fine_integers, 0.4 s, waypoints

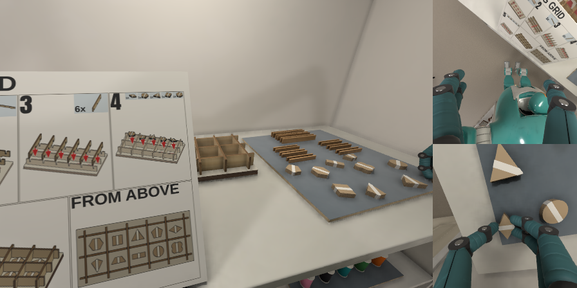R -21 -690 25, 0 0 -100, 78 -62 0, 18, tips 0 -18 145, 12 16 147, -12 17 147. L 338 154 454, 0 0 -100, 0 -100 0, 126, tips 0 75 145, 12 -74 147, -12 -74 147. Base. Head -46 25. Camera 171 -66 264, 63 -65 -42, -72 -70 0
-2123,-68999,2494,28314,13604,12,1814,0,-1850,14535,1151,1603,14664,-1152,1744,14658,33836,15400,45421,-31406,4,-1,12610,0,7514,14544,1151,-7406,14655,-1152,-7406,14655,0,0,0,-7985,4376

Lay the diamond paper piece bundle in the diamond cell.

-1578,-68768,7466,28314,13605,10,436,0,-1349,14434,1152,1192,14555,-1151,1282,14535,33834,15395,45421,-31406,4,-1,12610,0,7515,14544,1152,-7405,14655,-1151,-7405,14654,-5,-2,0,-7974,4371
